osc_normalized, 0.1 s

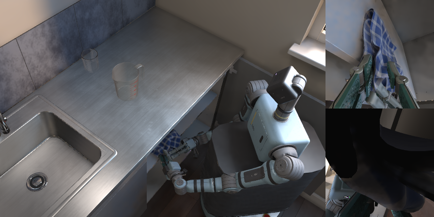R 448 -126 513, 87 48 11, 24 -22 -95, 2. L 494 -107 554, 22 -94 -26, -36 -33 87, 26. Camera 675 782 2090, -11 -61 -78, -99 13 4

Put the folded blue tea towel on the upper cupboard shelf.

[0.000, 0.000, 0.000, 0.000, 0.000, 0.000, 0.99, 0.003, 0.002, -0.012, 0.000, 0.000, 0.000, 0.80]
